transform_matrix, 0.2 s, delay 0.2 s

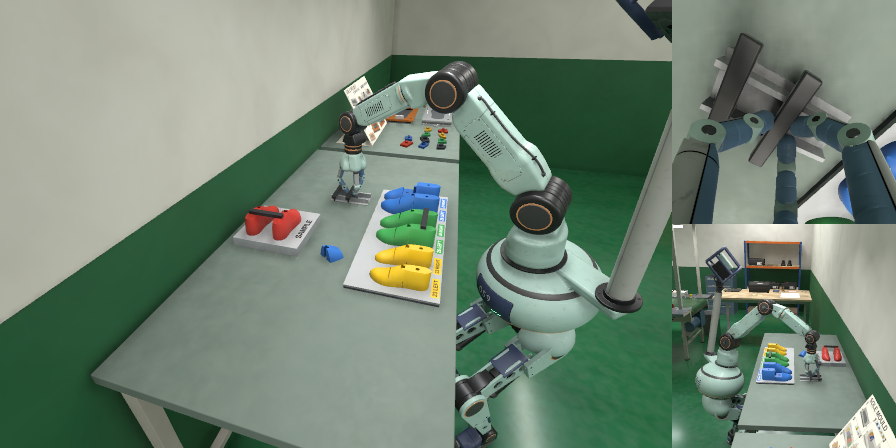R 305 -473 34, 0 0 -100, -82 57 0, 14, tips 0 -18 146, 10 9 143, -10 9 143. Base. Camera 695 571 598, -25 -81 -54, -95 30 -1
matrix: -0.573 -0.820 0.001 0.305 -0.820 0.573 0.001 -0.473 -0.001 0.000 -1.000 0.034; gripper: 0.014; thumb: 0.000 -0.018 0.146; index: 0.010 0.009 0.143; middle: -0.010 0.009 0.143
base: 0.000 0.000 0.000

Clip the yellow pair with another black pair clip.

matrix: -0.565 -0.825 0.001 0.304 -0.825 0.565 0.001 -0.471 -0.001 0.000 -1.000 0.051; gripper: 0.000; thumb: 0.000 -0.008 0.142; index: 0.004 0.003 0.140; middle: -0.004 0.003 0.140
